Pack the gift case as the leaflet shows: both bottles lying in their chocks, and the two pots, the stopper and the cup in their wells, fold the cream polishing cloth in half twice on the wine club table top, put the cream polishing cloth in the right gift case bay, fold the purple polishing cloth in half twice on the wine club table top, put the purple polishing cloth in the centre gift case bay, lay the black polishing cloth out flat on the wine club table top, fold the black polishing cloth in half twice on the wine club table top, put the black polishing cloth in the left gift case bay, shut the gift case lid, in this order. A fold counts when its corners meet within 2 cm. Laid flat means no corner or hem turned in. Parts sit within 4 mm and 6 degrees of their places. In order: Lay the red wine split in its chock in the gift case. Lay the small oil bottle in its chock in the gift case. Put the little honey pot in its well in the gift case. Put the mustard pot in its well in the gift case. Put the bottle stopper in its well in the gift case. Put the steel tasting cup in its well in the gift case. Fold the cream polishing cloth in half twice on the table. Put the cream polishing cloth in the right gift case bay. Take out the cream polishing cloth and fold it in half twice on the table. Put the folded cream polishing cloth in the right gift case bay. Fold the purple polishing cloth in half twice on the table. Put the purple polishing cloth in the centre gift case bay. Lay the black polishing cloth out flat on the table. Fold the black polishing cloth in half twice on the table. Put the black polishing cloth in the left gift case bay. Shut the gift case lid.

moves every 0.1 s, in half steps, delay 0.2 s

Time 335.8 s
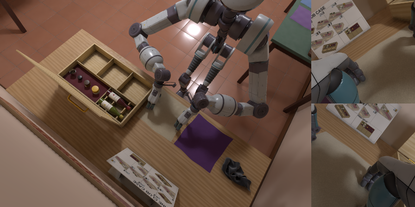C566 R522840397500600500449500414050t521520653i530591654m506591654e489800525 L570840363499600499563501578060t521481653i530402655m506402655e700813383

Rt500506500i500495500m500495500
R499506498m500495500 L500506500
Rt501507500i500495500m500495500
Rt501507500i500495500m500495500
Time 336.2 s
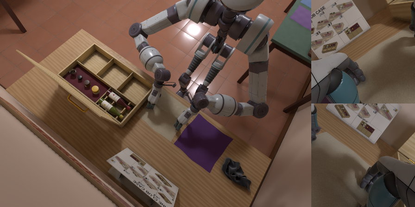C566 R522840397500600500449500414044t521521653i530586655m506585654e489800525 L570840363499600499563501578060t521482653i530402655m506401655e700813383

Rt501507500i500495500m500495500
Rt500508500i500495500m500495500 L500508500
Rt500508499i500495500m500495500
R499506498t500509499i500495500m500495500
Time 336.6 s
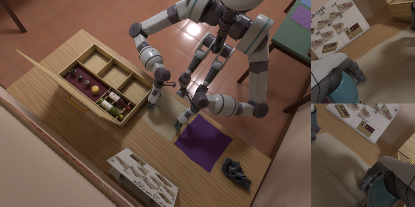C566 R522840397500600500449500414034t521525654i530580655m506578654e489800525 L570840363499600499563501578061t521483653i530402655m506401655e700813383

Rt500509499i500495500m500495500 L499506498
Ri500495500m500495500 Lt500501501
Rt500505500i500494500m500495500 Lm500501500
Rt500505500i500494500m500495500
